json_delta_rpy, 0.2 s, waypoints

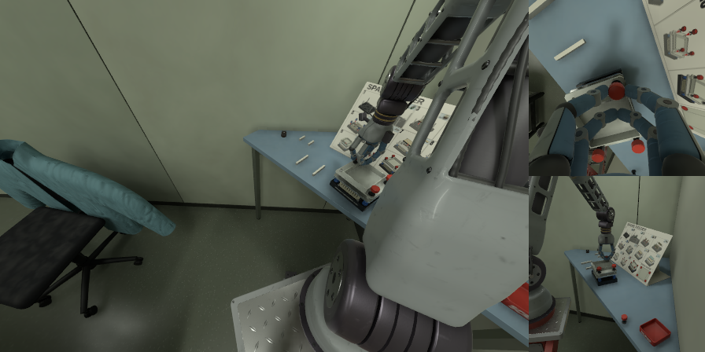R 656 -312 112, 0 1 -100, -4 -100 -1, 19, tips 19 -17 147, 18 18 147, -18 7 142, -18 -5 142. Base. Camera 307 166 527, 66 -21 -73, -30 -95 0

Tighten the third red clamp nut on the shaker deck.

{"arm": {"position": {"x": 1.5, "y": 7.8, "z": 1.0}, "rotation": {"roll": -0.5, "pitch": 0.0, "yaw": -29.0}, "grip": 0.04, "thumb": {"thumb_x": -0.3, "thumb_y": 13.4, "thumb_z": -5.0}, "index": {"index_x": 0.0, "index_y": -17.0, "index_z": -6.6}, "middle": {"middle_x": 0.0, "middle_y": -4.6, "middle_z": -2.1}, "ring": {"ring_x": 0.0, "ring_y": 5.0, "ring_z": -2.2}}, "base": {"forward": -0.7, "left": 0.3, "turn_left": 0.0}}
